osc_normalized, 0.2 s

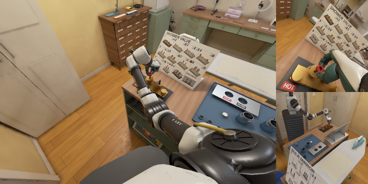R 573 -369 121, 1 0 -100, 32 -95 0, 20, tips 16 29 124, 24 64 125, 6 63 125, -10 43 55, -22 42 51. Base. Head -25 50. Camera 67 -36 643, 57 -27 -77, -42 -91 0

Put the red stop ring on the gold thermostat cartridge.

[-0.001, -0.001, -0.090, 0.000, 0.000, 0.000, 0.89, 0.000, 0.000, 0.000, 0.000, 0.000, 0.000, 0.000, 0.000, 0.000, 0.000, 0.000, 0.000, 0.000, 0.000, 0.000, 0.000, 0.000, 0.000, 0.000, 0.000]
